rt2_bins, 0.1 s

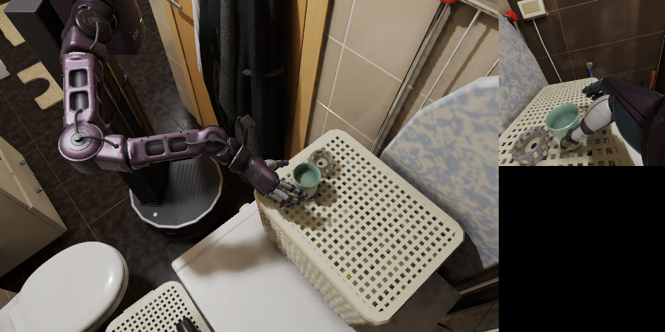R 581 -459 339, 79 23 -57, 38 -92 14, 81, tips 13 -10 103, 18 89 104, 3 90 105, -11 90 102, -24 88 86. Camera 536 -828 1011, -7 51 -86, 100 7 -4

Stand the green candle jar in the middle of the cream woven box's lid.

0 135 131 123 128 128 128 0 128 129 128 128 127 128 128 126 128 128 126 128 128 127 128
